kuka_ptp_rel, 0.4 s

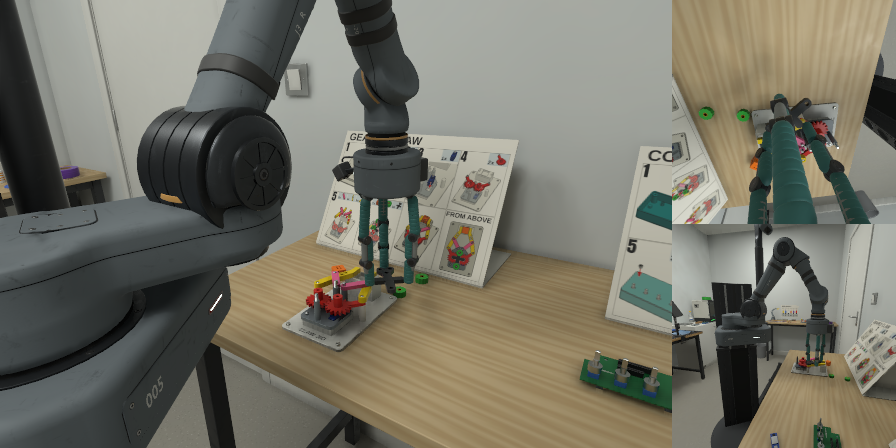R joints -37 -22 25 123 -9 35 43, 346 358 92, 1 1 -100, 12 -99 -1, 57. Torso joints 747. Base. Camera 324 -262 399, -9 94 -34, 100 8 -4

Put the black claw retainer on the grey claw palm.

PTP_REL {A1 -9.54, A2 2.24, A3 -6.98, A4 11.32, A5 1.16, A6 -4.75, A7 37.53}
GRIP(44.4)
